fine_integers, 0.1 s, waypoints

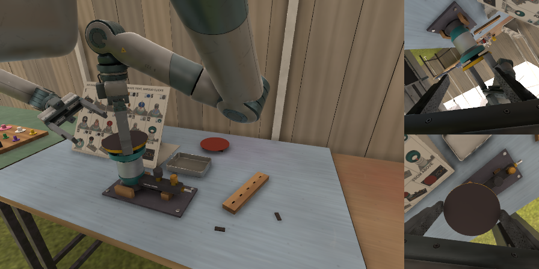R 307 33 175, 0 2 -100, -71 -70 -1, 128. L 315 179 189, -17 -97 -19, 88 -24 42, 103. Base. Camera -105 -379 431, 83 36 -42, 39 -92 -2
30658,3273,17457,-28846,12011,82,12800,31467,17864,18940,16558,8549,-9328,10282,0,0,0

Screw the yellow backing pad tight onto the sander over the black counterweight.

30606,3219,17486,-28880,11906,125,11969,31468,17820,18959,16567,8552,-9322,10282,-3,-61,-6
